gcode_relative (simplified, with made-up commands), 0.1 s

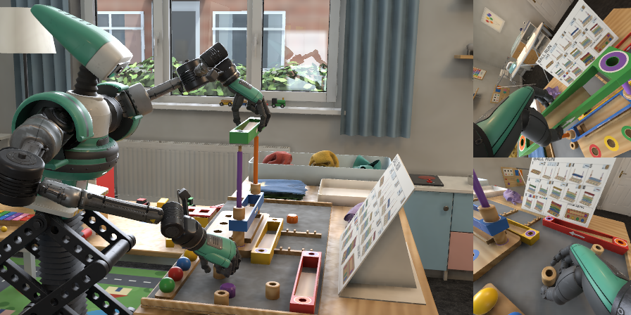R 506 -273 31, -8 52 -85, 99 17 1, 29, tips 15 16 124, 15 77 125, 6 44 74, -10 40 66, -22 40 59. L 529 57 338, -2 25 -97, -100 4 3, 45, tips 16 -18 124, 24 -78 125, 6 -78 125, -10 -43 56, -22 -42 51. Base. Camera 731 -1541 549, -14 97 -19, 99 15 1

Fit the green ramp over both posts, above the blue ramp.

T1 G91 G1 X0.0 Y0.0 Z0.0 A0.0 B0.0 C0.0 S24.5
T1 M100 (thumb) 0.0 2.5 0.0
T1 M100 (index) 0.0 -2.6 0.0
T2 G91 G1 X0.0 Y0.0 Z0.0 A0.0 B0.0 C0.0 S29.6
